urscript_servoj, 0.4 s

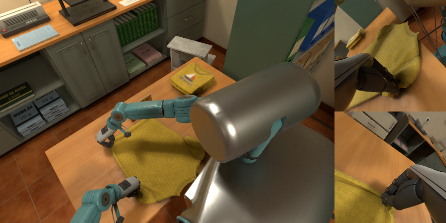R joints 75 -14 -65 24 71 -47 -30, 618 90 21, 0 0 -100, 54 84 0, 0, tips 15 42 124, 21 47 124, 5 49 126. L joints 84 62 -106 120 94 -38 -41, 362 175 31, 0 0 -100, -4 100 0, 0, tips 16 -41 126, 22 -53 126, 2 -46 125. Torso joints 283. Base. Camera 76 245 880, 41 -44 -80, -77 -63 -5
servoj([1.3079, -0.2389, -1.1368, 0.4143, 1.2439, -0.8234, -0.5315]) # right
rq_move(255) # right
set_thumb([0.015, 0.042, 0.124]) # right
set_index([0.021, 0.047, 0.124]) # right
set_middle([0.005, 0.049, 0.126]) # right
servoj([1.4727, 1.0871, -1.8487, 2.0901, 1.6449, -0.6612, -0.7207]) # left
rq_move(255) # left
set_thumb([0.016, -0.041, 0.126]) # left
set_index([0.022, -0.053, 0.126]) # left
set_middle([0.002, -0.046, 0.125]) # left
set_torso([0.283])
set_base([0.000, 0.000, 0.0000])

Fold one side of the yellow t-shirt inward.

servoj([1.3211, -0.1089, -1.2403, 0.6326, 1.2926, -0.8575, -0.4125]) # right
set_thumb([0.019, 0.072, 0.109]) # right
set_index([0.019, 0.032, 0.116]) # right
set_middle([0.005, 0.037, 0.119]) # right
servoj([1.5360, 1.0428, -1.8290, 2.1650, 1.5883, -0.7004, -0.5552]) # left
set_thumb([0.019, -0.079, 0.109]) # left
set_index([0.018, -0.030, 0.115]) # left
set_middle([0.005, -0.037, 0.119]) # left
set_base([0.000, 0.000, -0.0002])
